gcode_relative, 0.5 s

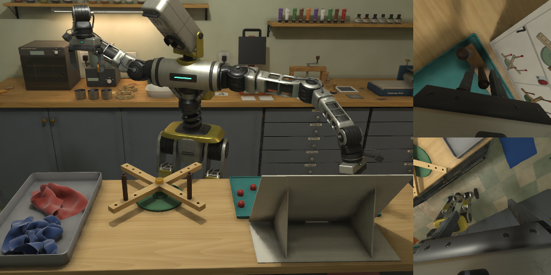R 251 -353 408, 0 0 -100, 0 -100 0, 110. L 359 702 73, 12 22 -97, 89 -46 0, 33. Base. Camera 1553 485 761, -88 -23 -40, -26 97 1

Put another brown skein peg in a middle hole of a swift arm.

T2 G91 G1 X0.2 Y0.0 Z-0.4 A0.2 B0.4 C0.0 S0.2
